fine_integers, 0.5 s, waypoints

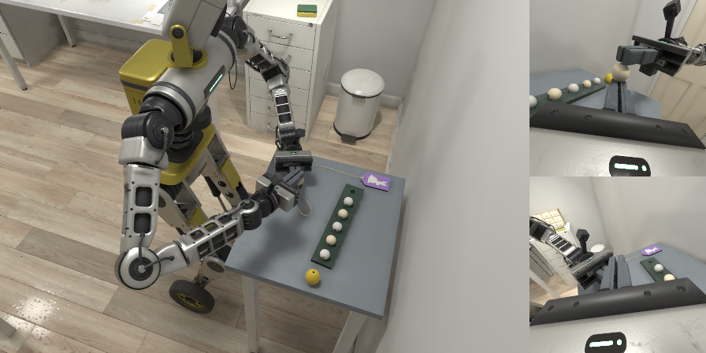R 363 -36 155, 33 93 -15, 94 -32 6, 3. L 361 -29 105, 43 -90 10, -90 -43 4, 3. Base. Camera 534 -743 1021, -23 59 -77, 93 36 0
36297,-3556,15538,-15614,-11716,-13986,283,36143,-2880,10473,14523,-8728,15655,280,0,0,0

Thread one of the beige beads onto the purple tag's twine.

36258,-3550,15521,-15610,-11741,-13999,4,36214,-3066,10468,14543,-8719,15639,3980,4,0,-3
